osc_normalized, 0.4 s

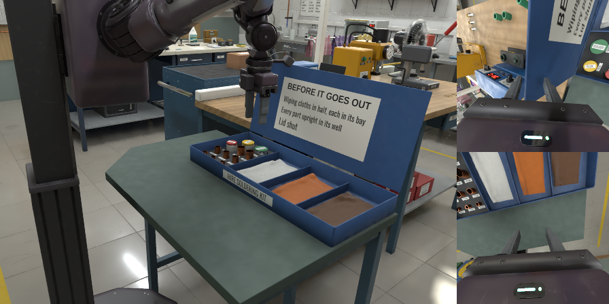R 391 -194 282, -1 0 -100, 0 -100 0, 53. L 723 204 339, 57 8 -82, -81 -11 -57, 45. Base. Camera -146 -984 562, 46 80 -37, 87 -49 3

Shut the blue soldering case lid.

[0.000, 0.000, 0.000, 0.000, 0.000, 0.000, 0.03, -0.025, 0.002, 0.000, 0.000, 0.000, 0.000, 0.31, 0.000, 0.000, 0.000]
